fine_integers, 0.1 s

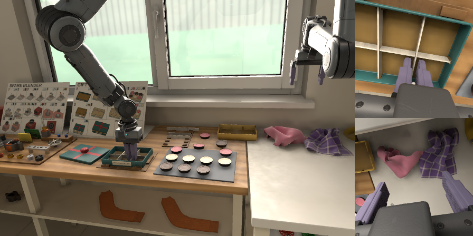R 361 -262 274, 17 0 -98, 0 -100 0, 94. L 101 408 29, 0 0 -100, 0 -100 0, 12. Base. Camera -700 4 488, 91 24 -33, 23 -97 -6
36131,-26222,27402,31265,57,2749,9400,10115,40806,2930,-31398,52,-16,1179,0,0,0

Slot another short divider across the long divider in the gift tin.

36133,-26229,27403,31266,56,2749,9400,10120,40803,3031,-31398,53,-21,1180,-6,5,0
